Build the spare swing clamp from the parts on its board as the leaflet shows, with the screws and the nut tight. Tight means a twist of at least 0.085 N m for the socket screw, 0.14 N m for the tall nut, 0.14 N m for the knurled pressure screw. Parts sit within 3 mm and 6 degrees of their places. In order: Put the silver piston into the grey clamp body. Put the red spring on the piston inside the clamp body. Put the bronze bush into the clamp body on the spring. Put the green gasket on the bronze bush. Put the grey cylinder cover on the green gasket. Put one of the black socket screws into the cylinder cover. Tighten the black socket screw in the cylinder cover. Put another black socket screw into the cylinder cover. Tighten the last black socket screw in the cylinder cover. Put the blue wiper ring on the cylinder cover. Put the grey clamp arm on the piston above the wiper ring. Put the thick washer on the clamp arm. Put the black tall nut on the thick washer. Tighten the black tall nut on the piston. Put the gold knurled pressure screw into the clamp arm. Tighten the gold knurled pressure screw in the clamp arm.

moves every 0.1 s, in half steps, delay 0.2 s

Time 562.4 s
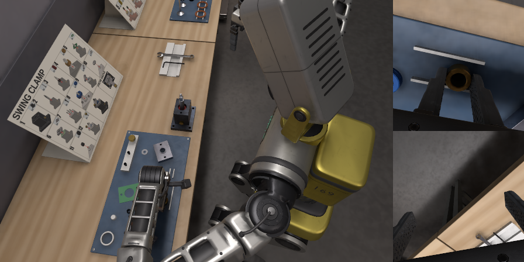C560 R537671445500600500435500424110e608630452 L467723315501600500486500401030e468646247

L511414564
L512412572500498500500
L514412575500498500500
L515418579500496500500e485450579
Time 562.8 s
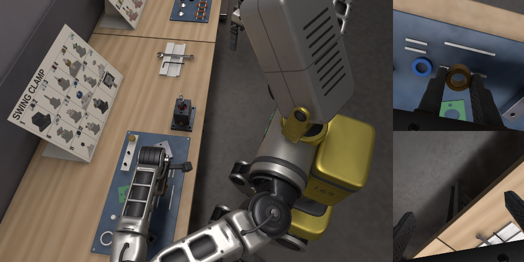C560 R537671445500600500435500424110e608630452 L469705326500600500487500401030e463636257

L516428585e490450585
L517442593500498500500
L518458602500498500500
L519476610502498500500
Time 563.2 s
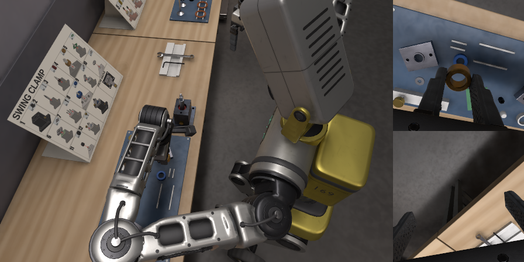C560 R537671445500600500435500424110e608630452 L472687345500600500490500401030e461626277

L520490612502498500500
L520498612502498500500e519494610
L520502612502496500500
L518502612
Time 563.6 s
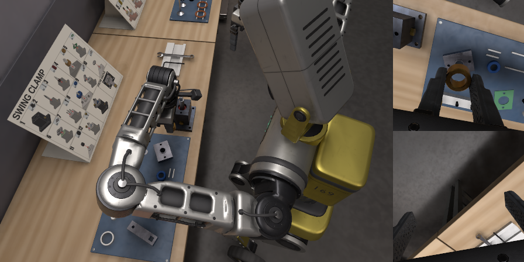C560 R537671445500600500435500424110e608630452 L476683369500600499491500400030e463624301

L517502607502498500500
L512502585
L508502560
L504500531
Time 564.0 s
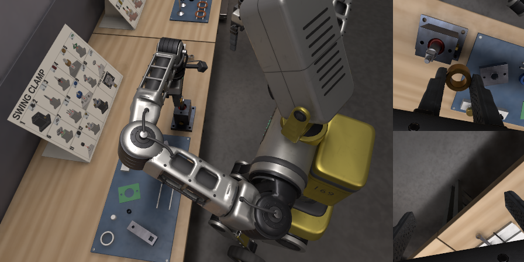C560 R537671445500600500435500424110e608630452 L481683393501600500493500400030e471626323

hold
L498500500500498500500
hold
hold
